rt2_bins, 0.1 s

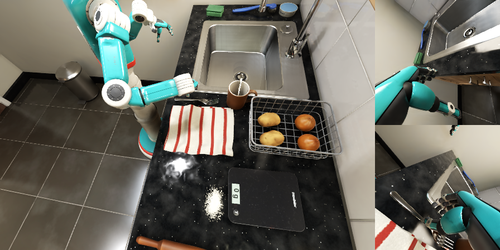R 170 -331 56, 0 2 -100, 73 68 1, 20, tips 10 16 82, 14 46 83, 2 46 83, -8 46 80, -19 48 72. L 253 -25 111, 0 0 -100, -100 0 0, 63, tips 10 8 81, 14 -69 82, 3 -70 83, -8 -70 80, -19 -69 68. Camera -58 -731 625, 21 43 -88, 81 -58 -9

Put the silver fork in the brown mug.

0 127 128 127 128 128 130 174 128 128 128 128 128 128 128 128 128 128 128 128 128 128 128 128 128 128 128 128 128 0 128 128 128 128 128 128 128 128 128 128 128 128 128 128 128
